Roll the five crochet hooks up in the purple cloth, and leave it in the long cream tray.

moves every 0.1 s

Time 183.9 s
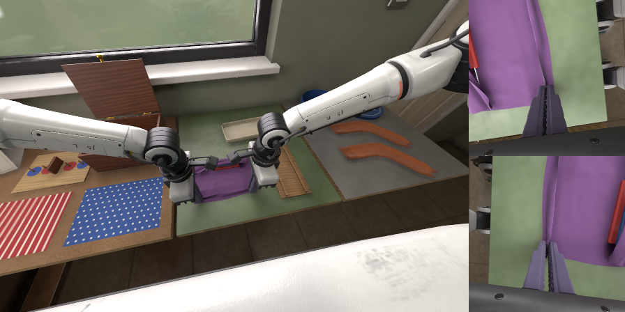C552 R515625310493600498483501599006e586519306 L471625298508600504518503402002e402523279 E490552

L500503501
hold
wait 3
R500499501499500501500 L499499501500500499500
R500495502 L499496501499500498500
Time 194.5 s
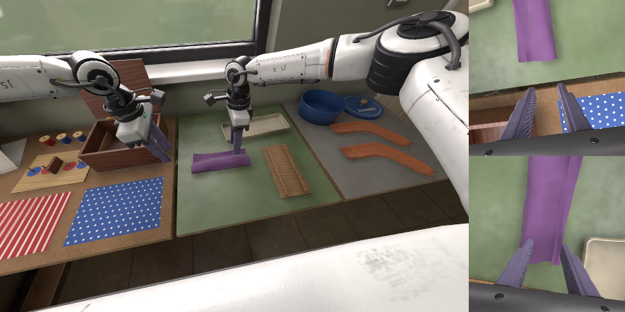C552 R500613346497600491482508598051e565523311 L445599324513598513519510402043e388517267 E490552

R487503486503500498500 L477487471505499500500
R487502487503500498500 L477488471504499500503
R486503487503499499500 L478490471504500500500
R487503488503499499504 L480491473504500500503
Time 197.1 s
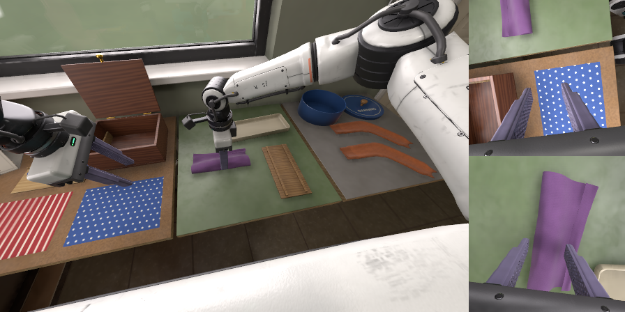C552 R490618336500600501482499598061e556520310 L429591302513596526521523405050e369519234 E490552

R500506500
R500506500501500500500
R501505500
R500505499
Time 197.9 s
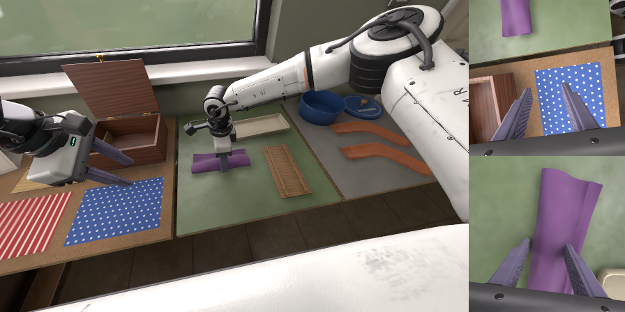C552 R490623336500600502482498598059e555522311 L429591302513596526521523405050e369519234 E490552

R500503500
R500503500
R500503500
R500503500
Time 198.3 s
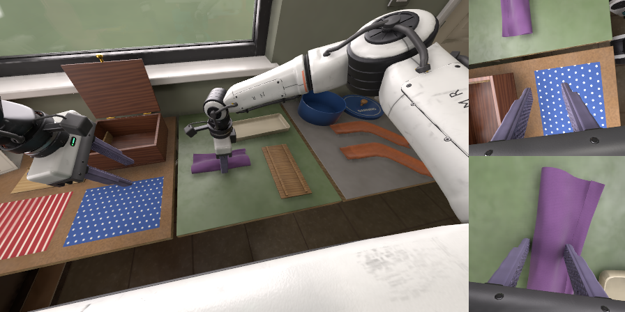C552 R490624336500600502482498598059e555523311 L429591302513596526521523405050e369519234 E490552

R500502500
R500501500
hold
hold
R500500499500500500497
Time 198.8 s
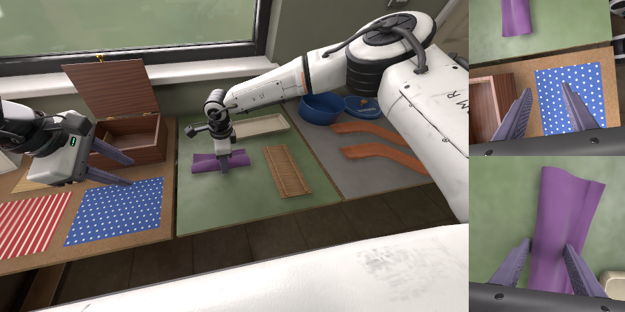C552 R490625336500600502482498598059e555523311 L429591302513596526521523405050e369519234 E490552

hold
hold
hold
R501500500500500500497
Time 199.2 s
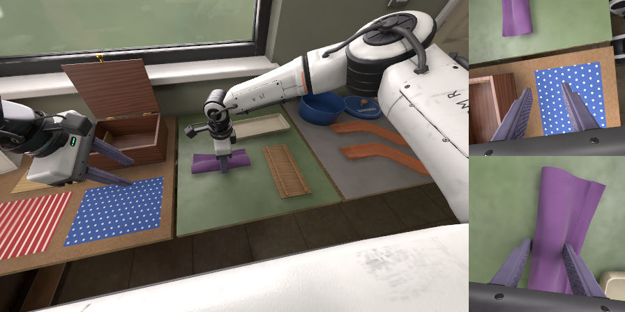C552 R490625336500600502482498598053e555523311 L429591302513596526521523405050e369519234 E490552

hold
R500500500500500500497
hold
R500501500500500500497
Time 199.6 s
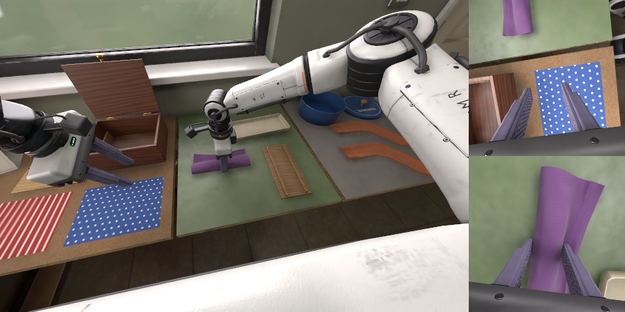C552 R490625336500600503482497598050e555523311 L429591302513596526521523405050e369519234 E490552

hold
R500500500
hold
hold
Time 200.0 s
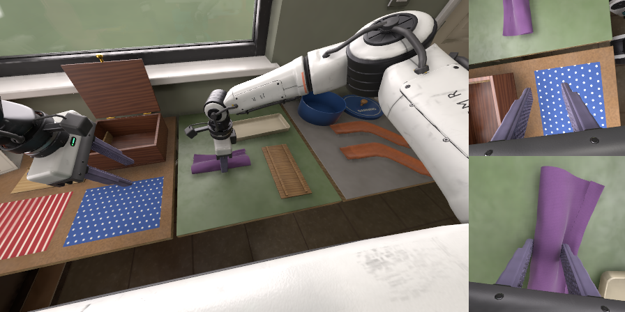C552 R490625336500600503482497598047e555523311 L429591302513596526521523405050e369519234 E490552

hold
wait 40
R500500500500500500497
hold
hold
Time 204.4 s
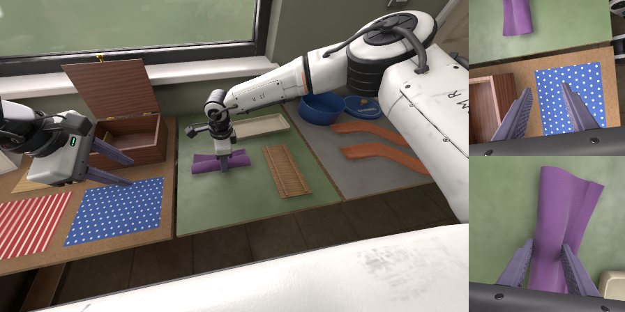C552 R490625336500600503482497598047e555523311 L429591302513596526521523405050e369519234 E490552

hold
R500500500500500500497
hold
R500500500500500500497
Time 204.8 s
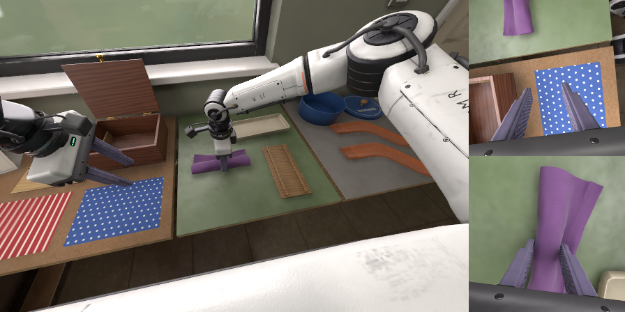C552 R490625336500600503482497598042e555523311 L429591302513596526521523405050e369519234 E490552

hold
hold
R500501500500500500497
hold
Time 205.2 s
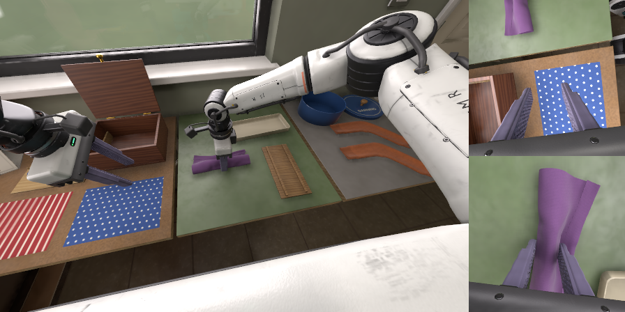C552 R490625336500600503482497598037e555523311 L429591302513596526521523405050e369519234 E490552

R500501500500500500497
hold
R500501500500500500497
hold
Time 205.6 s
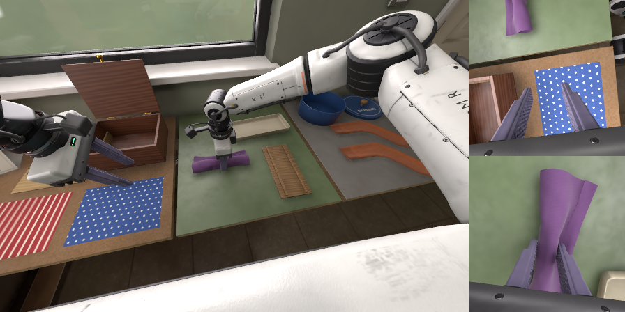C552 R490625336500600503482497598032e555523311 L429591302513596526521523405050e369519234 E490552

R500500500500500500497
hold
R500500500500500500497
hold
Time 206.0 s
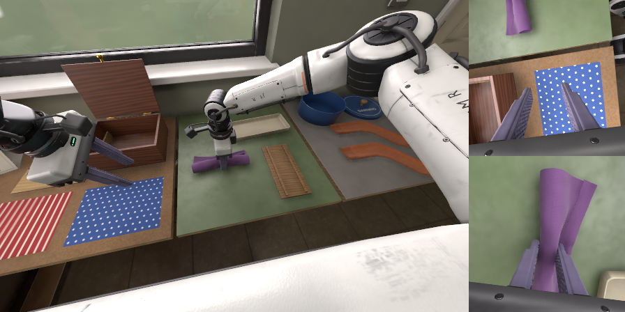C552 R490625336500600503482497598027e555523311 L429591302513596526521523405050e369519234 E490552

R500501500500500500497
hold
hold
hold
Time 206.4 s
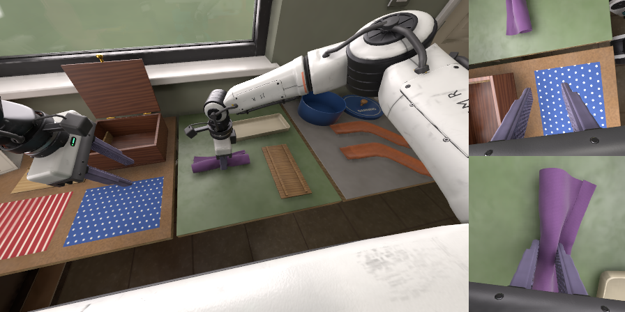C552 R490625336500600503482497598026e555523311 L429591302513596526521523405050e369519234 E490552

hold
hold
hold
hold
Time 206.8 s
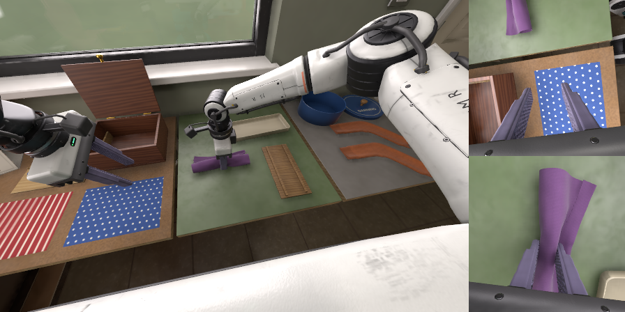C552 R490625336500600503482497598026e555523311 L429591302513596526521523405050e369519234 E490552

R500500500
R500498500
R500496500500500500497
R499494500
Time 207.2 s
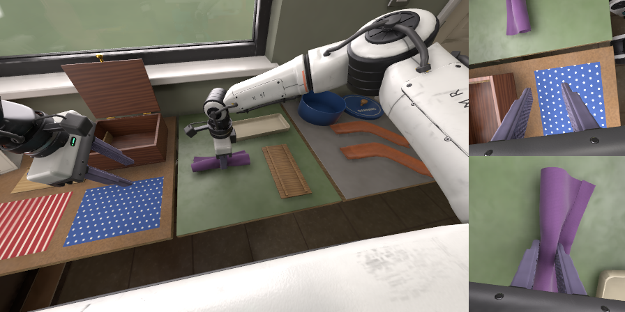C552 R490624336500600503482497598025e555523311 L429591302513596526521523405050e369519234 E490552

R499493501
R500492502
R500491502
R500491501
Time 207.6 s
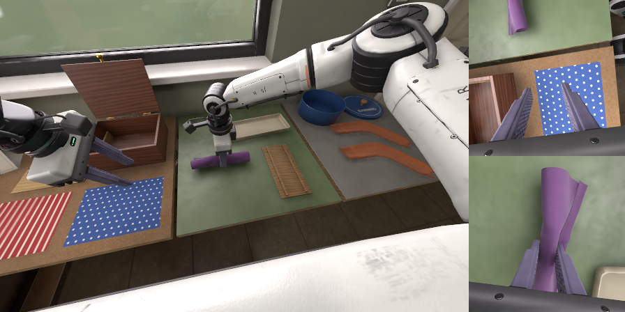C552 R490621337500600503482497598025e556521311 L429591302513596526521523405050e369519234 E490552

R500492501
R501491502
R502490503
R502489503501499500500
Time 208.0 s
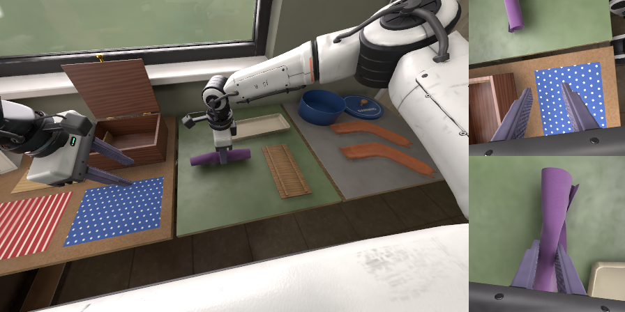C552 R490617338500600503482497598025e557519310 L429591302513596526521523405050e369519234 E490552

R503489503
R503489504501499500500
R503491503501499500500
R503492502501500500500
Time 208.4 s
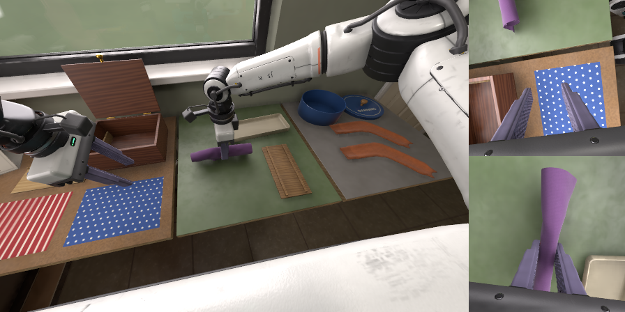C552 R491612339500600505481495598025e558516310 L429591302513596526521523405050e369519234 E490552

R503494502501500500500
R502496502501500500497
hold
hold
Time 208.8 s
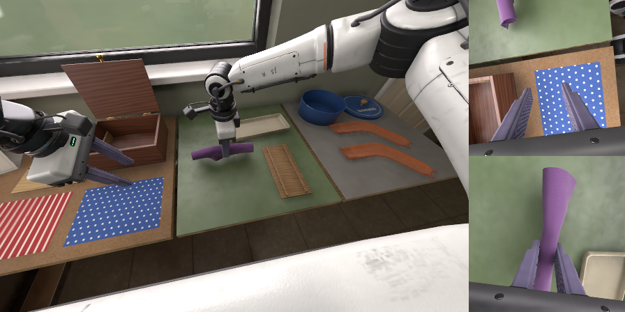C552 R492610340499600506481494598023e560515310 L429591302513596526521523405050e369519234 E490552

hold
hold
hold
hold
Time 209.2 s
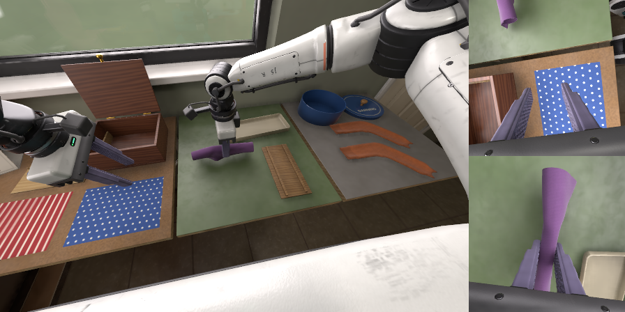C552 R492610340500600506481494598023e560515310 L429591302513596526521523405050e369519234 E490552

hold
hold
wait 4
R501499501
R503499502
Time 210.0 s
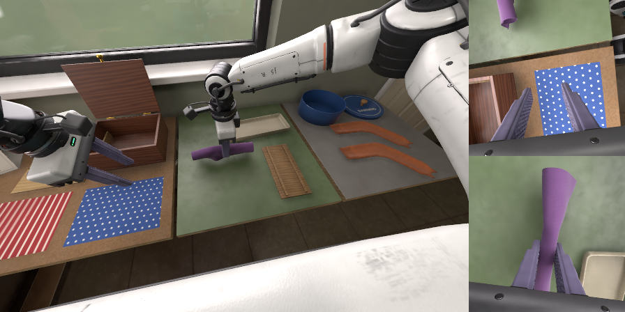C552 R492610340500600506481494598023e560515310 L429591302513596526521523405050e369519234 E490552

R507499505500499501500
R509499507
R511499508
R513499509501499499500
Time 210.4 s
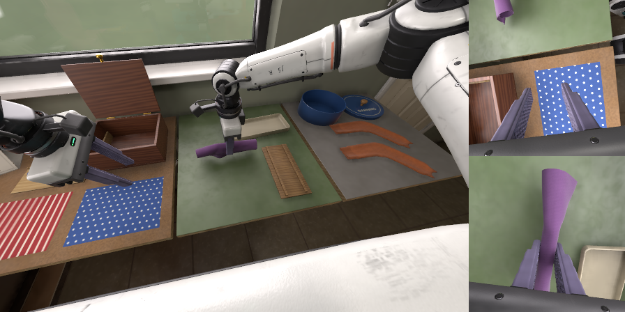C552 R496610343499600506480494598023e563515310 L429591302513596526521523405050e369519234 E490552

R515499510
R516498511
R517498511501499500500
R517498511
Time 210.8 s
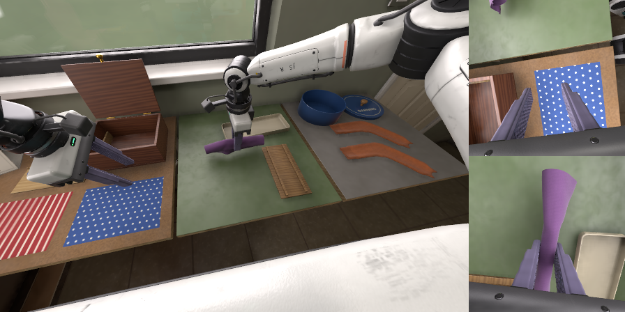C552 R503609347499600507478493597023e568515309 L429591302513596526521523405050e369519234 E490552

R516498510500499500500
R515500510500499500500e510499498
R515500509e510498498
R516499510501499500500e511500498
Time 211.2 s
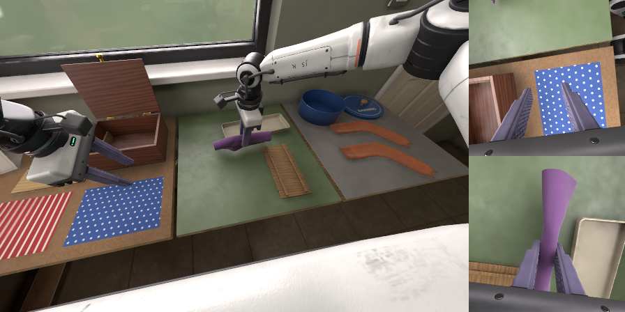C552 R510609352499600507477492597023e573515309 L429591302513596526521523405050e369519234 E490552

R517501510e512501498
R518502511501500500500e512502498
R519501511501499500500e513502497
R520501510501499500500e513502497 L500501500
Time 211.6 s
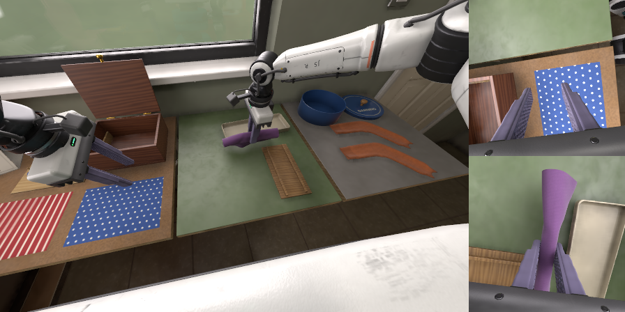C552 R518610356498600509476491597023e579516308 L429591302513596526521523405050e369519234 E490552

R519500510e513501497
R519500510501499500500e512501497
R519501509
R517501508
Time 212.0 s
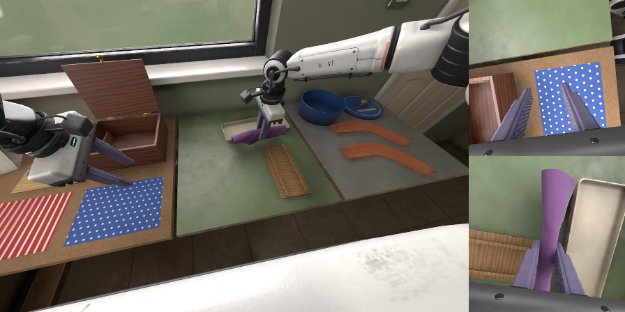C552 R527610361498599510475490596023e584517306 L429591302513596526521523405050e369519234 E490552

R514501507501500500500
R511502506
R508501505500499500500
R505500503
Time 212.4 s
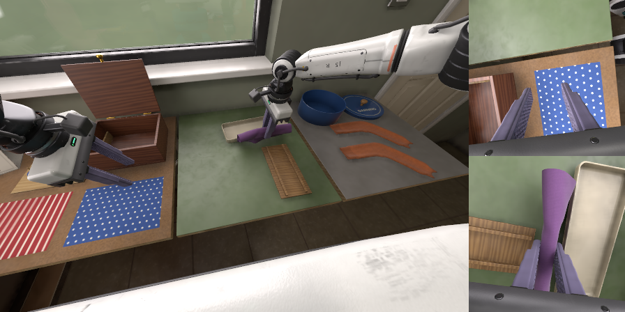C552 R532610364498599511474489596023e587518306 L429591302513596526521523405050e369519234 E490552

R502500501
hold
hold
hold
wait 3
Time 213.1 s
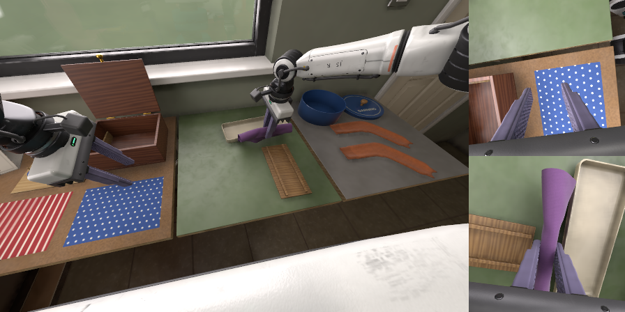C552 R533610364498599511474489596023e587519306 L429591302513596526521523405050e369519234 E490552

R500501502
R499502503501500500500
R499503504
R499503504
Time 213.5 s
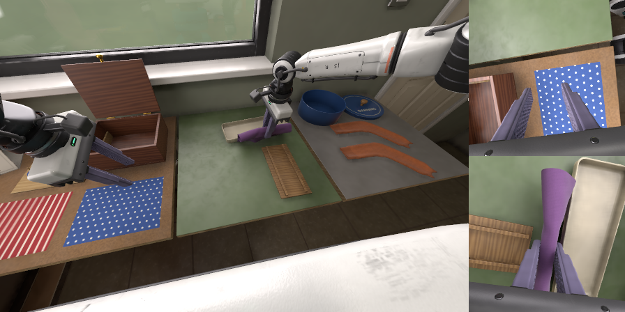C552 R532612365498599511474488596023e587519306 L429591302513596526521523405050e369519234 E490552

R499503504
R499503504501500500500
R499503504
R499503504
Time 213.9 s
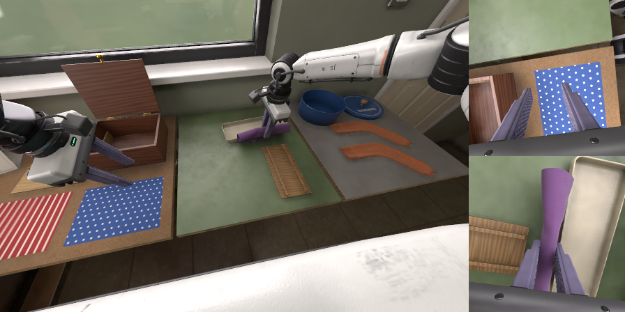C552 R532613367498599512474488596023e585520307 L429591302513596526521523405050e369519234 E490552

R499503505501500500500
R499503505
R499502505501500501500
R498501506501500501500
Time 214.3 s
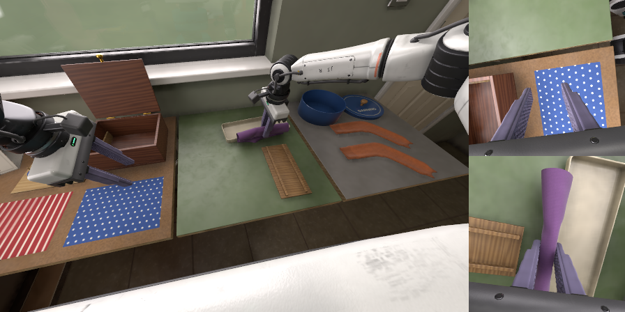C552 R531614369497599513474486596023e584522307 L429591302513596526521523405050e369519234 E490552

R498501506501500500500
R498501506501500500500
R499501506502500500500
R499500505
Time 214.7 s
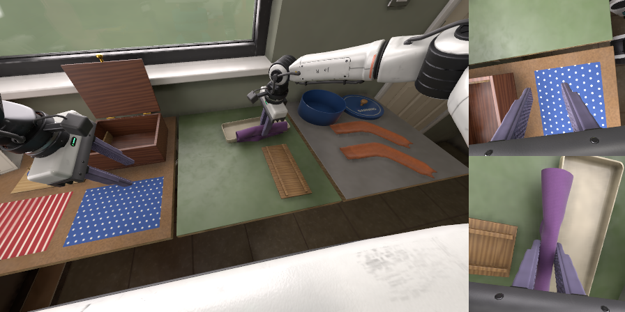C552 R531615372497599515474484595023e583523308 L429591302513596526521523405050e369519234 E490552

R499499505501500501500
R498499506
R499500506501500500500
R498500506
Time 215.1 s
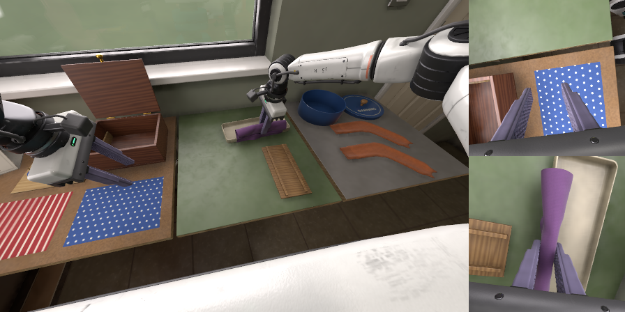C552 R530615375496599517474483595023e582523308 L429591302513596526521523405050e369519234 E490552

R498500506501500500500
R498500505
R499500505501500500500
R499500505
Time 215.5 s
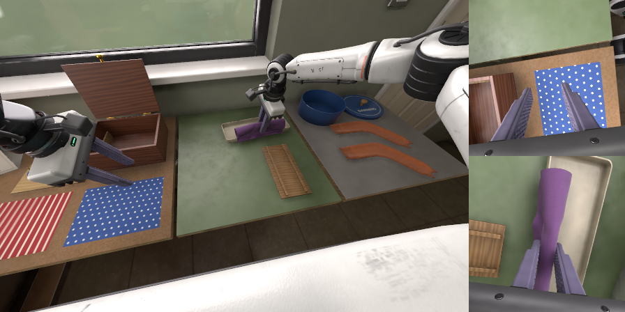C552 R529615377496598517474482595023e580524309 L429591302513596526521523405050e369519234 E490552

R499500506501500500500
R499500506
R498500506501500501500
R498500506
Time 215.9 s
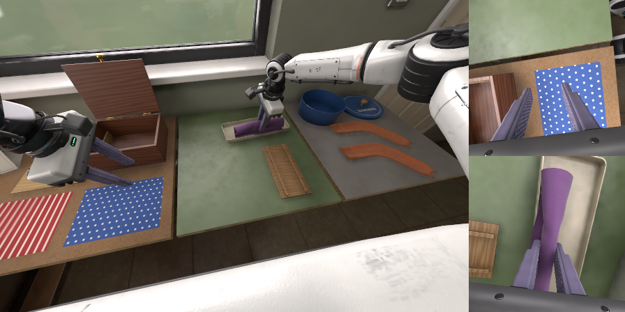C552 R529615380495598519474481595023e579525309 L429591302513596526521523405050e369519234 E490552

R498500505501500500500
R498500505
R499500506501500500500
R499500506
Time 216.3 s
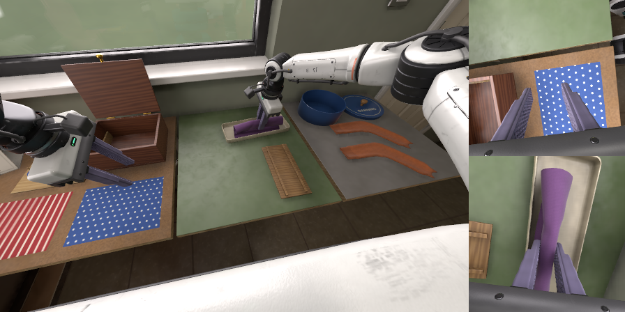C552 R528615382495598520474480594023e577526310 L429591302513596526521523405050e369519234 E490552

R499500506501500500500
R498500505
R499500505501500500500
R499501505502500501500
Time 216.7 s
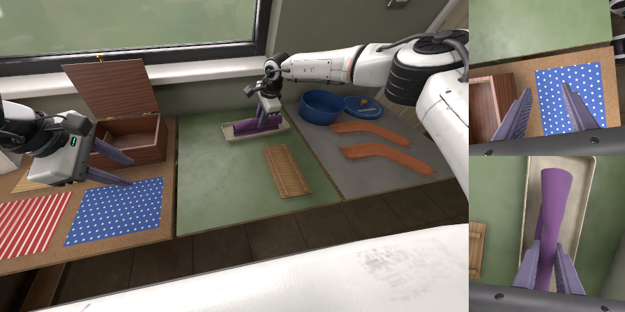C552 R527615385495598521474478594023e575527310 L429591302513596526521523405050e369519234 E490552

R498502505
R499502505
R499502505501500500500
R499502505
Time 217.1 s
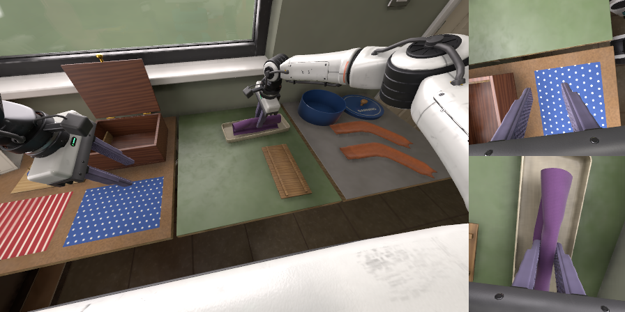C552 R527616386494597522474477594023e574529311 L429591302513596526521523405050e369519234 E490552

R499502505
R499502504501500500500
R499503504
R499504504
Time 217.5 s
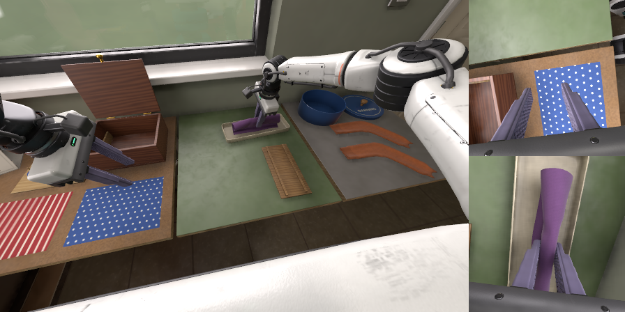C552 R526617389494597523474476594023e572530311 L429591302513596526521523405050e369519234 E490552

R498504504501500500500
R498503504
R499503503
R500503502
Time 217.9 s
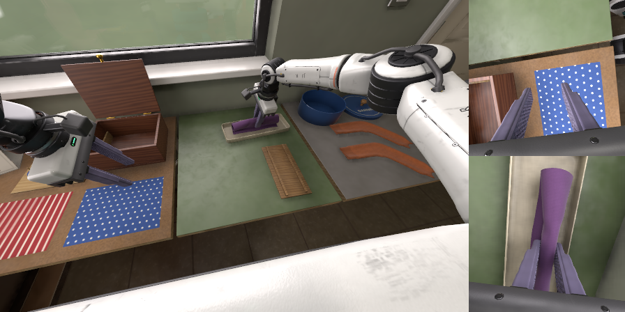C552 R526619390494597524474475593023e570532311 L429591302513596526521523405050e369519234 E490552

hold
hold
hold
R500500500501500501500
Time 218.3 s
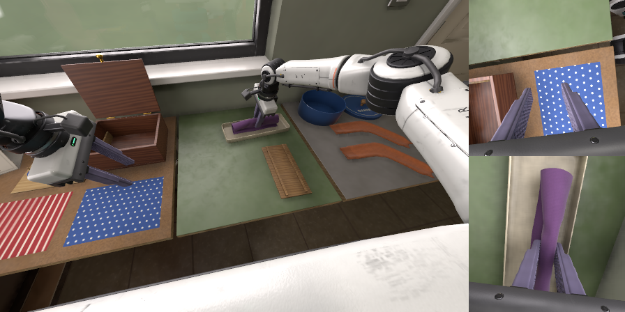C552 R526619390494597524474475593023e570532311 L429591302513596526521523405050e369519234 E490552

R500500501503500501500
R500500501504500501500
R499501501505500502500
R499501502507500502500
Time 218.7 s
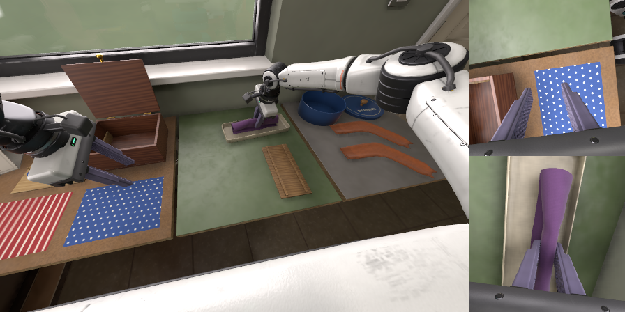C552 R526620391492595531475468591023e574531311 L429591302513596526521523405050e369519234 E490552

R499501502507500502500e508491498
R499501501506500502500e507493498
R500501501506500502500e510499498
R500501501505500501500e509502498
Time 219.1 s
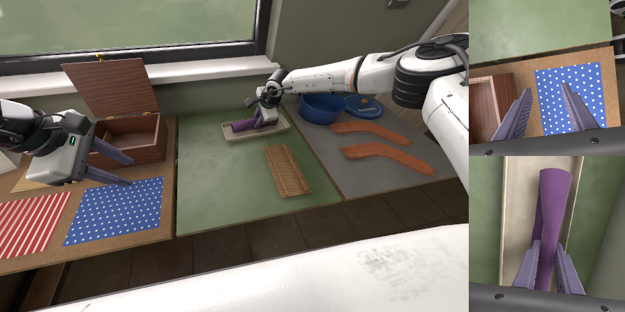C552 R526619392489591540476458588023e578528310 L429590302513596526521523405050e369519234 E490552

R499502500503500501500e507503498
R499502500502500501500e505504499 L500500500
R500502501
R500503500
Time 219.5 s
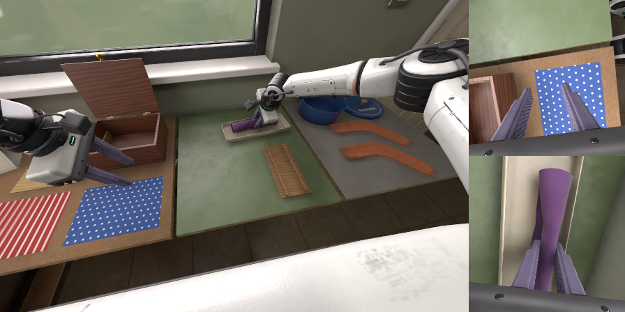C552 R525620392489590543477456586023e580530310 L429590302513596526521523405050e369519234 E490552

R500500500 L500500500
hold
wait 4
R500499499501500500505
hold
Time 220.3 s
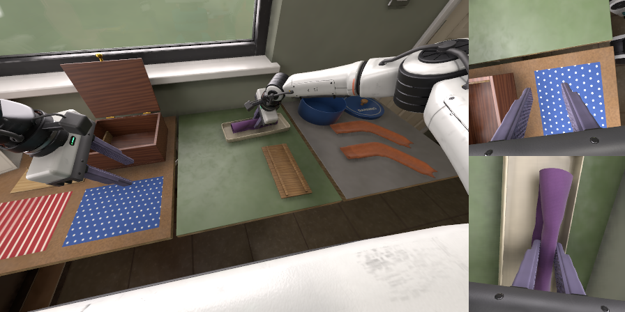C552 R525620392489590543477455586023e580530309 L429590302513596526521523405050e369519234 E490552

R501499500
R501499500500500500511
R500498499
R501499497500500500506
